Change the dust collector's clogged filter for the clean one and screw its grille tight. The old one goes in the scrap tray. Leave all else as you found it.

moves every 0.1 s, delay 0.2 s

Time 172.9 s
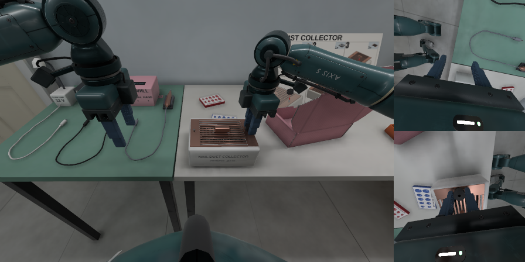C542 R539575342499600500503500400026e602535302 L457555318505600498503502600060e393520296 E500542

R500500500500500500515
hold
hold
hold
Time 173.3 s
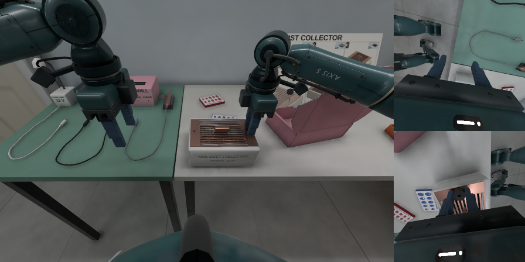C542 R539575342499600500497500400029e602535302 L457555318505600498503502600060e393520296 E500542

hold
hold
R500500500500491500500
R500500500500468500500
R500500500500448500500
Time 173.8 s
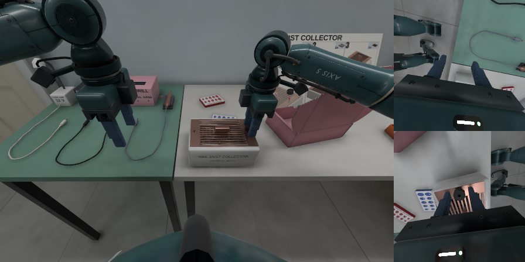C542 R539575342499600500497500400041e602535302 L457555318505600498503502600060e393520296 E500542

R500500500500440500500
R500500500500439500500
R500500500500438500500
R500500500500438500500
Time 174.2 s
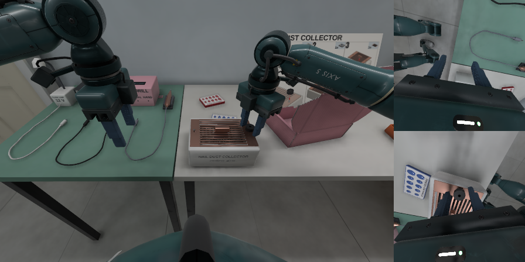C542 R540575341499600499557500418041e602536302 L457555318505600498503502600060e393520296 E500542

R500500500500438500500
R500500500500439500500
R500500500500439500500
R500500501500439500500
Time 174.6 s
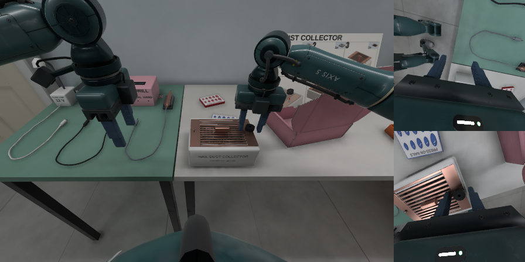C542 R541575340500600498600500494041e602536302 L457555318505600498503502600060e393520296 E500542

R500500501500439500500
R500500500500439500500
R500500499500439500500
R500500499500448500500
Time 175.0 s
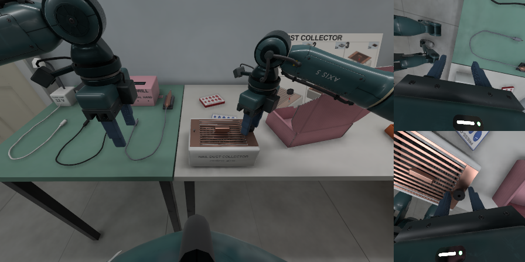C542 R543575341501600499567500574041e602537302 L457555318505600498503502600060e393520296 E500542

R500500500500470500500
hold
R500500500500499500500
R499500500
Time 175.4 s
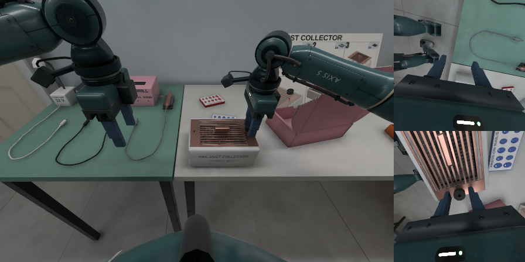C542 R544575342502600500503500600041e603537302 L457555318505600498503502600060e393520296 E500542

hold
hold
hold
R500500500500500500496
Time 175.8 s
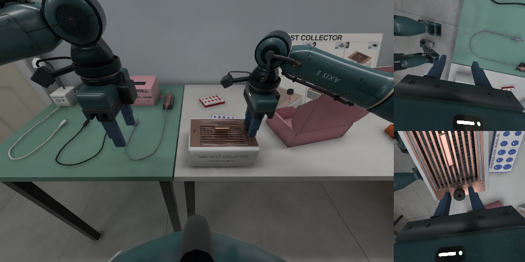C542 R543575342502600500502500600041e602537302 L457555318505600498503502600060e393520296 E500542

hold
R500500500500500500496
hold
R500500500500500500496
hold
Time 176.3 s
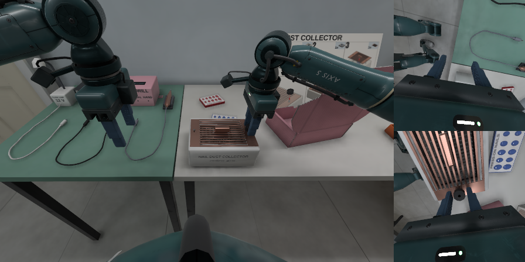C542 R544575342502600500502500600033e602537302 L457555318505600498503502600060e393520296 E500542

R500500500500500500496
hold
R500500500500500500496
hold
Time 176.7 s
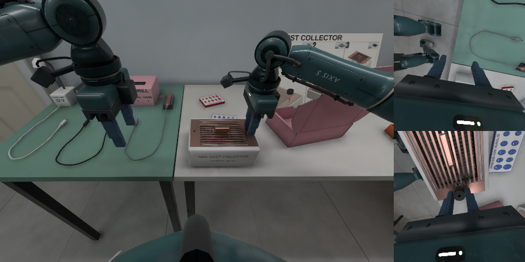C542 R543575342502600500502500600027e602537302 L457555318505600498503502600060e393520296 E500542

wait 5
R500500500500506500500
R500500500500522500500
R500500500500535500500
R500500500500540500500
R500500500500540500500
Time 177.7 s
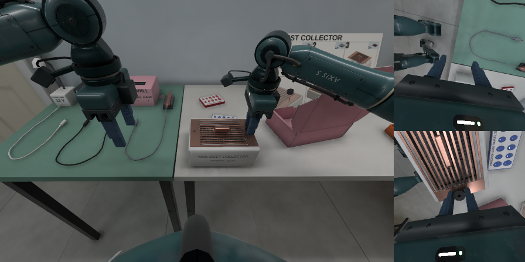C542 R544575342502600500516500599026e602537302 L457555318505600498503502600060e393520296 E500542

R500500500500541500500
R500500500500541500500
R500500500501541500500
R501500500501541500500
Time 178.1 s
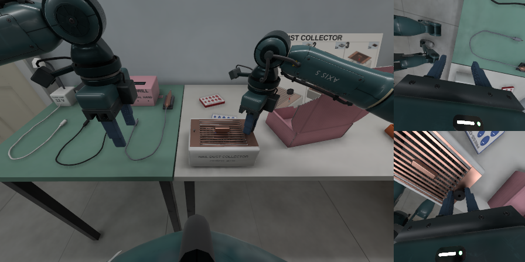C542 R543575341502600499568500573026e602537302 L457555318505600498503502600060e393520296 E500542

R501500500500541500500
R501500500500541500500
R500500500500540500500
R500500500500541500500
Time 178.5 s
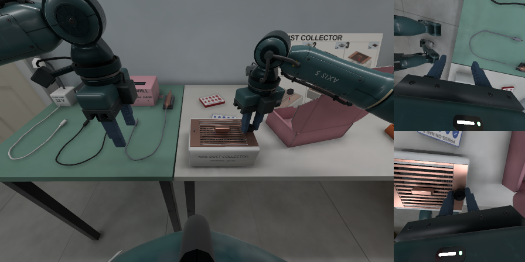C542 R542575340501600499598499522026e602538302 L457555318505600498503502600060e393520296 E500542

R500500500500541500500
R500500500500541500500
R500500500500541500500
R500500500500540500500
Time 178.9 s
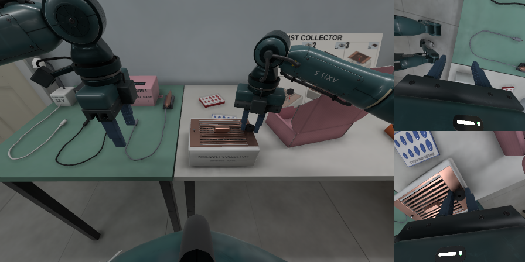C542 R541575340500600499593499463026e602538302 L457555318505600498503502600060e393520296 E500542

R500500500500541500500
R500500500500541500500
R500500500500541500500
R500500500501541500500
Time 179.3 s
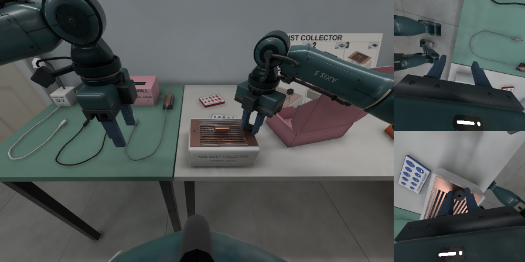C542 R540575341499600499556499417026e602538302 L457555318505600498503502600060e393520296 E500542

R500500500501535500500
R500500500500519500500
hold
hold
